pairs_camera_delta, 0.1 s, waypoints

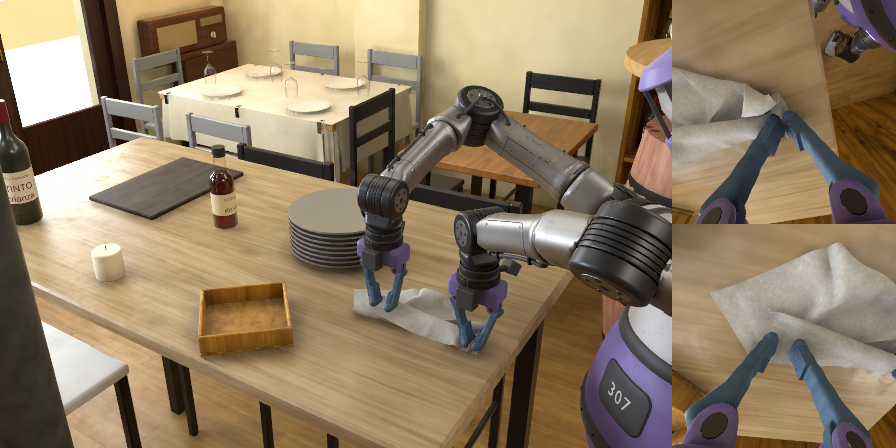R 87 140 1258, 3 90 44, 79 25 -57, 17. L 234 197 1159, 3 90 44, 78 25 -57, 2. Camera 711, -3 -90 -44

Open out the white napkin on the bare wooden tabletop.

R: position x=+0 y=+13 z=+7 rotation rx=+0.0 ry=-0.1 rz=+0.0 | L: position x=-1 y=+0 z=+0 rotation rx=+0.6 ry=-0.1 rz=+0.2 grip=-1
